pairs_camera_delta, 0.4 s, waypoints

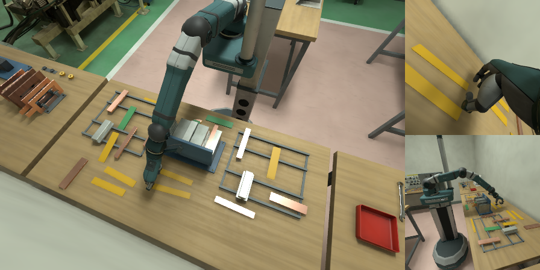R -197 183 821, -9 47 88, -35 81 -47, 19, tips 17 23 106, 17 71 107, 7 44 74. Base. Camera 842, -1 -50 -87

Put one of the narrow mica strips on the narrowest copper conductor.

position x=+36 y=+35 z=-10 rotation rx=+0.7 ry=-3.3 rz=-4.1 grip=-1 thumb thumb_x=+1 thumb_y=+0 thumb_z=+0 index index_x=+0 index_y=+0 index_z=+0 middle middle_x=+0 middle_y=+0 middle_z=+0 | base forward=+0 left=+0 turn_left=+0.0
